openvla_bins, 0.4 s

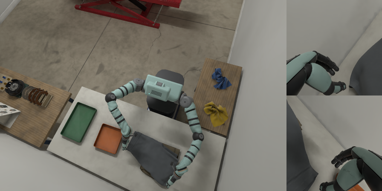R -144 437 1426, 8 40 91, -38 86 -35, 48, tips 13 9 104, 17 70 106, 4 70 106. L 205 700 1305, -9 58 81, 60 -62 51, 28, tips 13 -19 105, 18 -60 106, 3 -60 105. Base. Camera 1580, -10 -36 -93

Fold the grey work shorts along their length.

128 128 128 128 128 128 152 128 128 128 128 128 128 128 128 128 166 90 126 134 131 122 126 128 129 128 128 128 128 128 128 128 128 128 128
